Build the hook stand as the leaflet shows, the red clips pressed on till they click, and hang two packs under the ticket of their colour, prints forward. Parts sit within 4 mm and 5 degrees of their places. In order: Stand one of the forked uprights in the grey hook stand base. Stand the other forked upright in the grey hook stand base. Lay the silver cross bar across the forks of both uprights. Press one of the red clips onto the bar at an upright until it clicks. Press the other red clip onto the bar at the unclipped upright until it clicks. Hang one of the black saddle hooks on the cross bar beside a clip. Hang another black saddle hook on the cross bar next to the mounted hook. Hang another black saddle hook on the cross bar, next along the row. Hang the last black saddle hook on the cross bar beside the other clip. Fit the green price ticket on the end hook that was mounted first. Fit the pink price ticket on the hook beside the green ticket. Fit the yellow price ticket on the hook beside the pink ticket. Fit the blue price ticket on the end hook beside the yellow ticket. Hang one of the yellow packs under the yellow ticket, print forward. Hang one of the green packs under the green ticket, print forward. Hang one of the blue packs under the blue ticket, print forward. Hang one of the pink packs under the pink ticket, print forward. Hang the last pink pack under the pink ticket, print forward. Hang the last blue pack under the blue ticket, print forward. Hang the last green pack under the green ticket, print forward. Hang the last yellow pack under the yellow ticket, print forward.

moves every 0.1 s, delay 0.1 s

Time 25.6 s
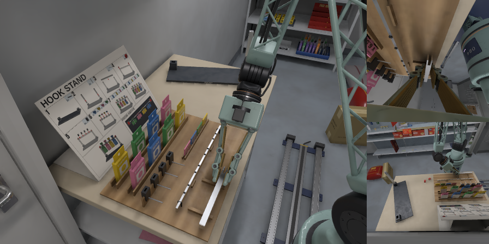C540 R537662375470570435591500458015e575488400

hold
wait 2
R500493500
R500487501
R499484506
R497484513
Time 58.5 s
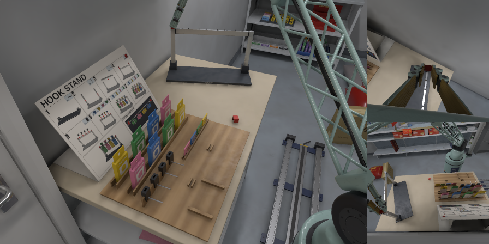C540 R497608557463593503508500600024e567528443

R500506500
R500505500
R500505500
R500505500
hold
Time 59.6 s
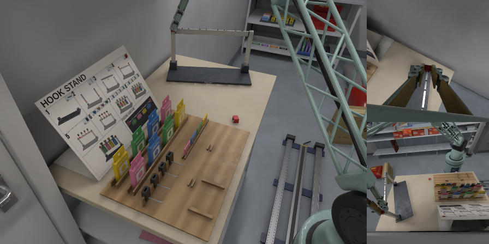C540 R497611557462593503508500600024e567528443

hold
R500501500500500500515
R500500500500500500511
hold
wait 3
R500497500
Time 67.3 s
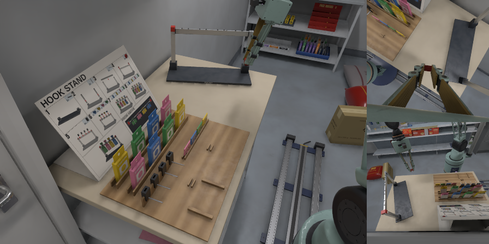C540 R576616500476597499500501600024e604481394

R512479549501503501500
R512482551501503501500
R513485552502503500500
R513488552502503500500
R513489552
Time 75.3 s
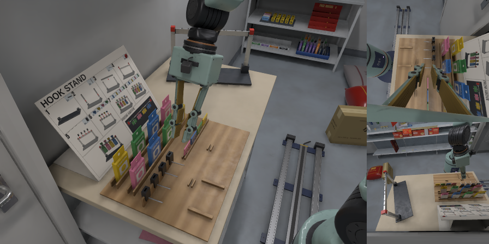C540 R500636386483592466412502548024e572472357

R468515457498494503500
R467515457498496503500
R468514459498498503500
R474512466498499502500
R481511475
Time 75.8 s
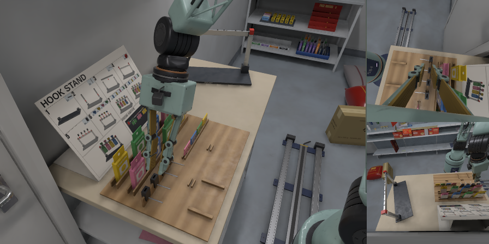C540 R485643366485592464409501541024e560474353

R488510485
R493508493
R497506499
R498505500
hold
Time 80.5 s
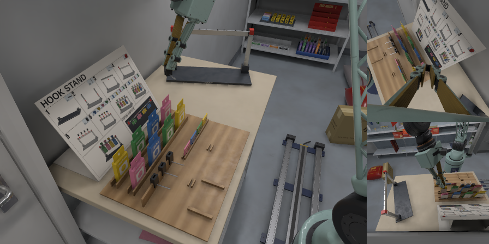C540 R496607466464591481456502590014e576481385

R508490555501512500500
R508489555502512501500
R508490555502512501500
R509491555502513500500
R508493555502513500500
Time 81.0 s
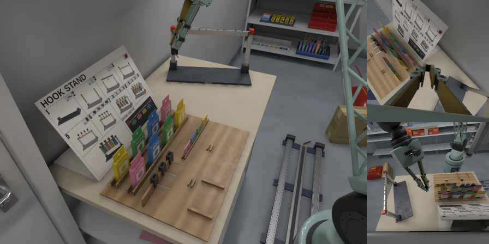C540 R501601495461592489476502597014e577487399

R508495556502512501500
R508497556502512501500
R508498556501512501500
R508498556502512501500
R507499557502511501500
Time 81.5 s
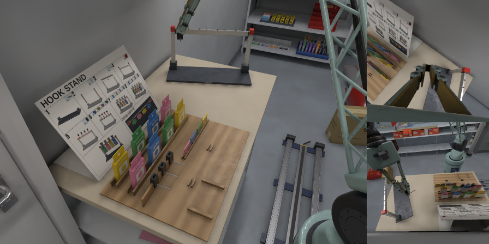C540 R506599522460592496495502600014e577498415

R507500557502510501500
R508502556502508500500
R507503554502506501500
R505503545
R504504534
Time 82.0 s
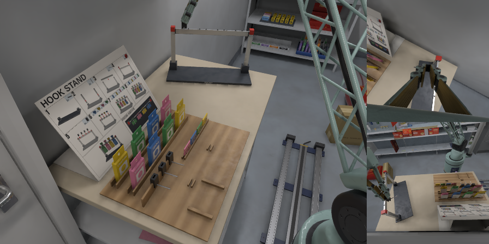C540 R511599551460592501506502600014e577516435

R502505521502501501500
R501508511
R500507504
R500505501
hold
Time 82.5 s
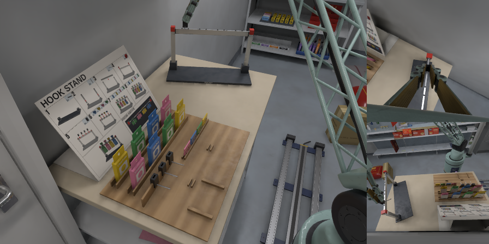C540 R511602555459591502507501600014e577521439

R499501500
hold
hold
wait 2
R501502500501500500500
R501505500502500500500
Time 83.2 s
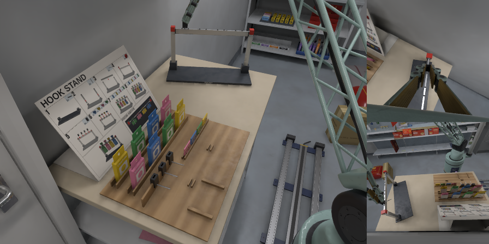C540 R511602555460591503507500600014e577520439

R501506500
R500506500
R500505500
R500505500
R500506500
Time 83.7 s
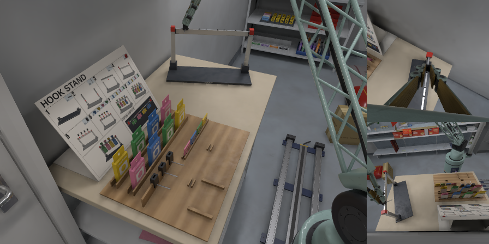C540 R511605555460591504507499600014e577519438

R500506500
R500505500
R500505500
R500505500
R500506500
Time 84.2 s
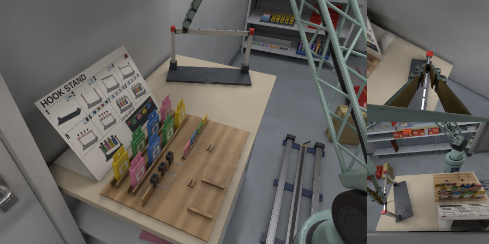C540 R511608555460591504507499600014e577520439

R500505500
R500503500
hold
hold
R500500500
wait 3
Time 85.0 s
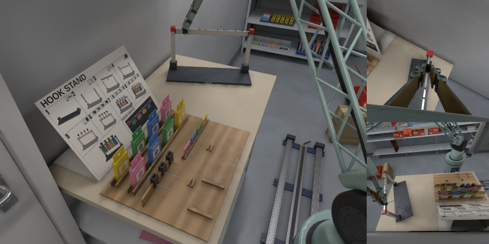C540 R511609555460591504507499600014e577520439

R500500500500500500515
R500500500500500500510
hold
hold
hold
hold
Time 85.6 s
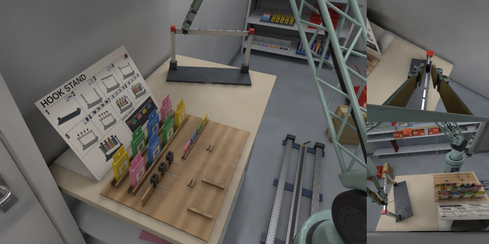C540 R511609555460591504507499600025e577520439

hold
R500495500
R500490500
R500485497
R500484493
R498483480
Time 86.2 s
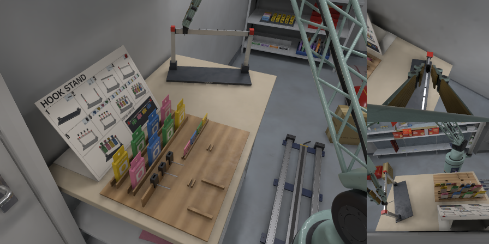C540 R511603553460591504507498600025e577518437

R496485467
R494487455500498500500
R494490448500496499500
R494493445500494498500
R493496444500492497500
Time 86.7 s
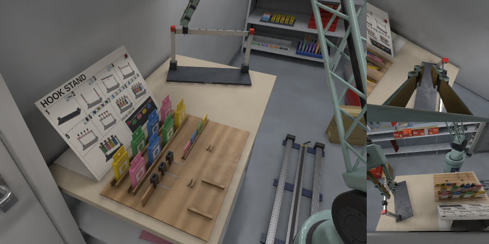C540 R508598527459591504501496600025e578499416

R493500445500489496500
R492503445499487496500
R493506446499487496500
R493508445499487496500
R492509445500486496500
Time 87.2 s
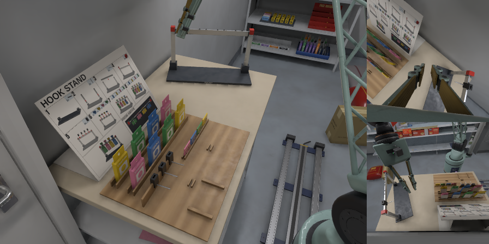C540 R504600501464593499482494598025e578486397

R492510446500486496500
R492512446499487496500
R492512447499487496500
R492513446499486496500
R492513446500486496500
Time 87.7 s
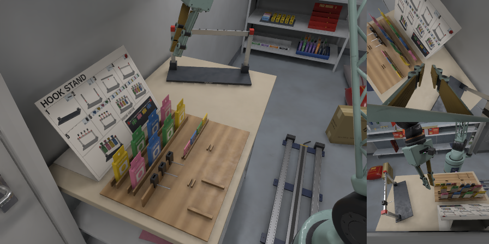C540 R499607469471595493456493590025e576479382

R492513447500487497500
R492512447500487497500
R493512447500487496500
R493512446499487496500
R492512447499487497500
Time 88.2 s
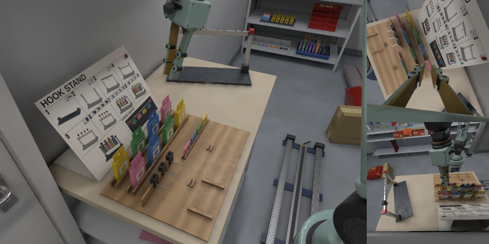C540 R495613443478597490438494579025e575474367

R493512447500487497500
R493512446500487497500
R493511446500487497500
R493512447499487497500
R493512446499487497500
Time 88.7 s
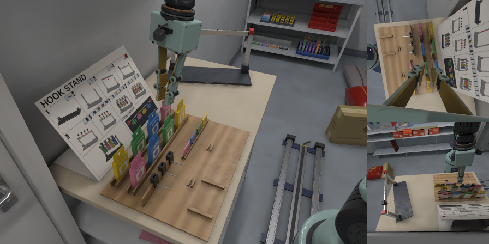C540 R491620414486598489421496562025e573471355

R493512447499487497500
R493513446500488498500
R493517448499490498500
R493520449499492498500
R493525453499494499500
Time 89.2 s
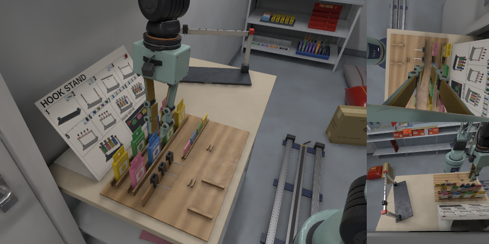C540 R488629386494599489410499545025e570470345

R495529456498496500500
R496534468
R497534480
R498528491
R499519497
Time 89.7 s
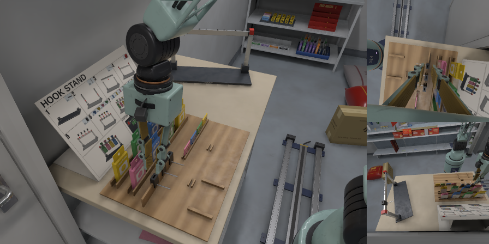C540 R486646370495599488409500541025e560473345

R499512500
R500506500
hold
hold
hold
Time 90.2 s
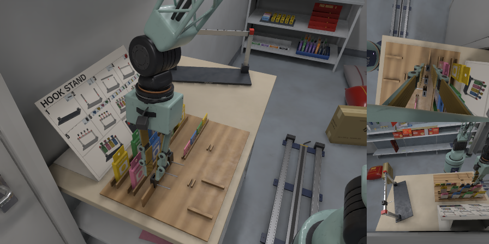C540 R486648370494599487409500541025e558474347

R500506501
R500511501
R499514501
R500511500
R500507500
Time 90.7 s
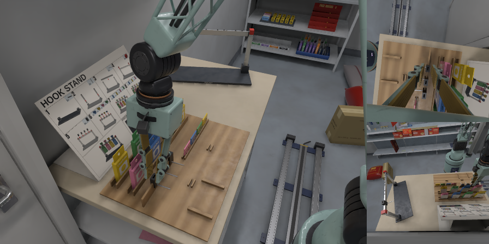C540 R486654371494599487409500541025e554476349

hold
hold
R500500500500500500484
hold
hold
hold
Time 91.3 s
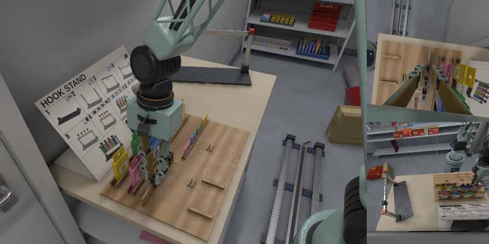C540 R485654371494599487409500541014e553476349

hold
hold
R500493500
R500486500
R501479500
R500477503
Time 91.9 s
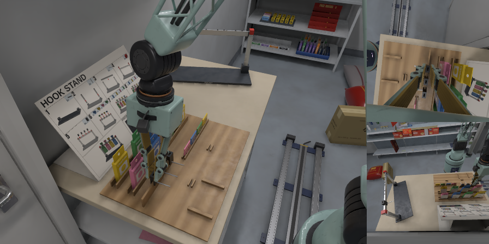C540 R486647371494599487409500541014e558474347

R501476511
R503477522500501499500
R506475534500503499500
R507473544500505500500
R508474549500507500500
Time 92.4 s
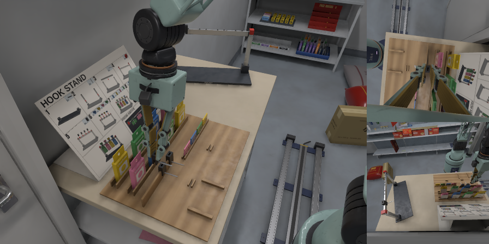C540 R488633387492599486411499546014e567471348

R510476551501509499500
R511480552502511498500
R511482552502511498500
R511484553502512499500
R512485554502512499500
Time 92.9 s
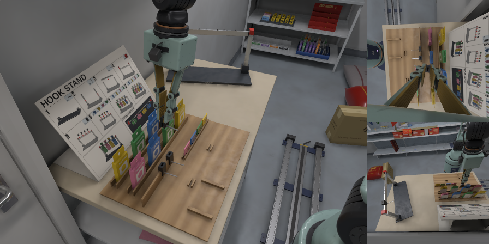C540 R494623415490599488422500563014e572472356

R512487554502512499500
R512488554501512499500
R512489554502513499500
R513489554502512499500
R513489554502512499500
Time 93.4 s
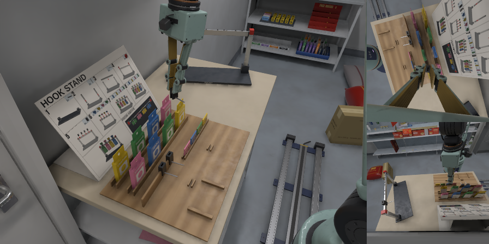C540 R501616443488599490438501579014e573475368

R513489555502512499500
R512489555502512500500
R512489555502513500500
R512489554501513499500
R512489554502512499500
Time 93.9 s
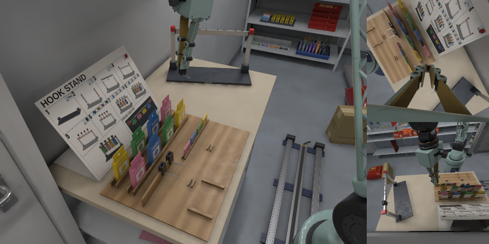C540 R508609472487599492458501591014e574480382

R512489555502512499500
R512489555502512500500
R513490555502512500500
R513491555502512500500
R513492554502513500500
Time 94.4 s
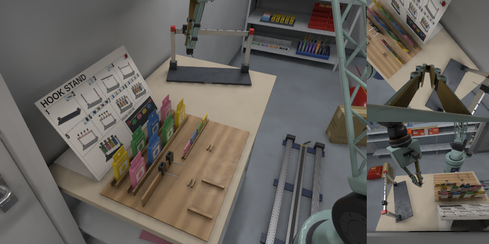C540 R516603501486599496479501598014e574488398

R513494555502513500500
R513495556502512500500
R514495556502512500500
R514497556501511500500
R515497555502510500500
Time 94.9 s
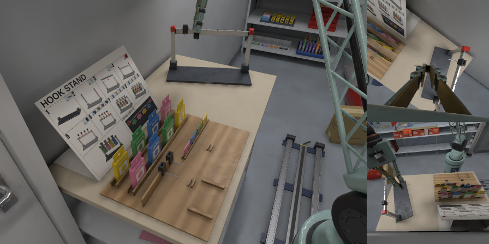C540 R523599527486599498498502600014e574501418

R514499555502508500500
R514499553502506500500
R511502545
R509503533
R505505520502501501500
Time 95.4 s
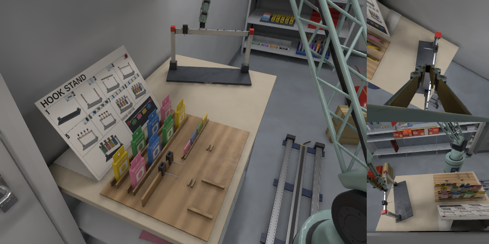C540 R530599551486599499507501600014e575520438

R502507510
R500508504
R500505501
R500502500
hold
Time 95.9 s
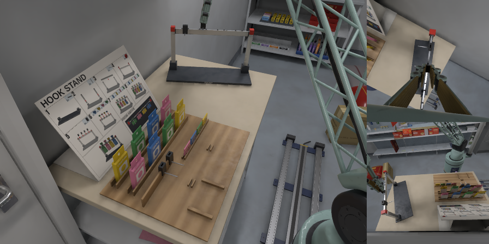C540 R531601554485599501507500600014e576521440

hold
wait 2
R500502500
R500504500
R500505500
R500505500
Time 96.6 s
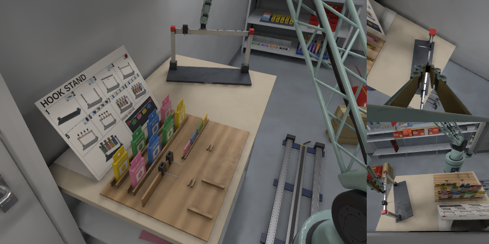C540 R530603554485599501507500600014e575521440

R500506499
R500506500
R500506500
R500505500
R500506500
